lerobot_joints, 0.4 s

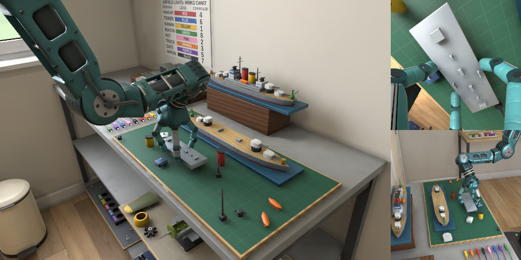R joints -9 13 80 38 -106 75, 414 121 49, 0 0 -100, 52 -85 0, 70, tips 0 -41 152, 43 25 152, -34 20 151. Torso joints 811. Base. Camera 57 -527 491, 49 74 -46, 82 -57 -5
{"j1.pos": -9.3, "j2.pos": 13.3, "j3.pos": 79.8, "j4.pos": 38.3, "j5.pos": -106.4, "j6.pos": 74.8, "grip.pos": 48, "thumb_x.pos": 0.0, "thumb_y.pos": -40.9, "thumb_z.pos": 151.7, "index_x.pos": 43.3, "index_y.pos": 25.0, "index_z.pos": 152.3, "middle_x.pos": -34.1, "middle_y.pos": 19.7, "middle_z.pos": 151.4, "t1.pos": 810.8, "forward.pos": 0.0, "left.pos": 0.0, "turn_left.pos": 0.0}

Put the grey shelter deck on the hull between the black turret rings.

{"j1.pos": -10.0, "j2.pos": 16.8, "j3.pos": 84.0, "j4.pos": 31.9, "j5.pos": -111.2, "j6.pos": 58.9, "grip.pos": 37, "thumb_x.pos": 0.0, "thumb_y.pos": -35.4, "thumb_z.pos": 150.6, "index_x.pos": 30.8, "index_y.pos": 17.3, "index_z.pos": 150.4, "middle_x.pos": -26.0, "middle_y.pos": 15.4, "middle_z.pos": 149.4, "t1.pos": 810.9, "forward.pos": 0.0, "left.pos": 0.0, "turn_left.pos": 0.0}
